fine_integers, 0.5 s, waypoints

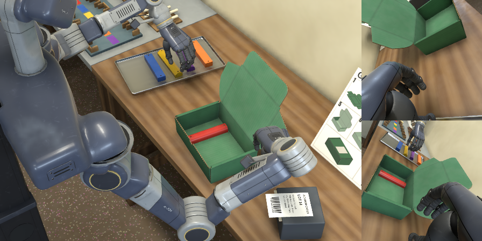R 492 -247 184, 10 24 -97, 36 90 26, 39, tips 15 20 124, 21 74 125, 4 74 126, -13 75 122, -27 77 110. L 569 289 97, 2 -5 -100, -21 98 -5, 42, tips 15 -18 124, 21 -76 125, 4 -75 125, -13 -76 122, -27 -77 110. Base. Camera -173 -942 1259, 37 61 -70, 84 -54 -3
49231,-24737,18365,5766,30092,3900,3950,1492,1962,12395,2141,7387,12507,358,7436,12559,-1276,7480,12151,-2728,7685,10953,56907,28879,9681,-3257,31105,-810,4216,1519,-1813,12401,2098,-7551,12514,412,-7507,12504,-1280,-7560,12198,-2708,-7734,10969,0,0,0

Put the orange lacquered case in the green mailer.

49222,-24749,18349,5764,30094,3906,3861,1502,1939,12396,2139,7350,12545,360,7453,12564,-1279,7484,12148,-2728,7689,10950,67184,35713,7866,-11968,28428,-1098,4219,1531,-1790,12402,2095,-7558,12511,415,-7485,12500,-1277,-7571,12197,-2715,-7715,10965,16,6,2
